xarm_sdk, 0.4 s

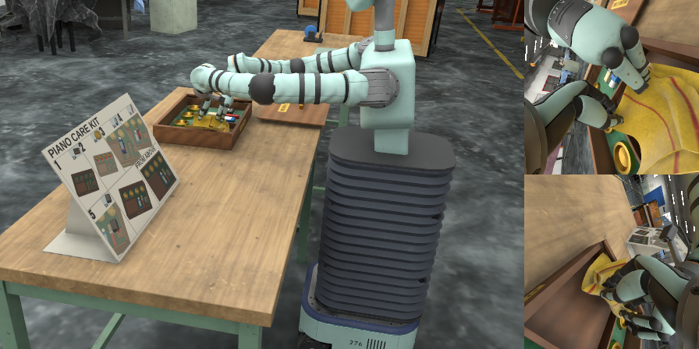R 578 43 79, 29 1 -96, -3 100 0, 0, tips 12 30 105, 17 41 105, 4 43 106. L 649 46 82, 29 2 -96, -3 100 1, 0, tips 12 -29 105, 18 -42 105, 3 -41 105. Base. Camera 117 1691 725, 16 -88 -45, -98 -20 4
right.set_servo_cartesian([577.7, 43.1, 79.3, 179.9, 16.8, -178.1])
right.set_gripper_position(0)
right.move_thumb(12.1, 29.8, 105.4)
right.move_index(17.5, 41.4, 105.3)
right.move_middle(3.6, 42.6, 105.9)
left.set_servo_cartesian([649.0, 45.9, 81.6, 179.6, 17.1, -178.3])
left.set_gripper_position(1)
left.move_thumb(12.5, -29.1, 105.0)
left.move_index(17.6, -42.3, 105.4)
left.move_middle(2.6, -41.3, 105.5)
base.move(0.0, 0.0, 0.0)

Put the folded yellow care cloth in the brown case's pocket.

right.set_servo_cartesian([578.0, 32.8, 75.1, 179.9, 16.9, -178.0])
right.move_thumb(14.0, 44.7, 100.7)
right.move_index(16.8, 34.3, 102.8)
right.move_middle(3.9, 37.3, 103.2)
left.set_servo_cartesian([650.6, 37.4, 77.2, 180.1, 17.3, -178.2])
left.set_gripper_position(0)
left.move_thumb(14.0, -43.2, 100.5)
left.move_index(17.1, -33.9, 102.1)
left.move_middle(3.4, -37.3, 103.6)
base.move(0.0, -0.2, 0.0)
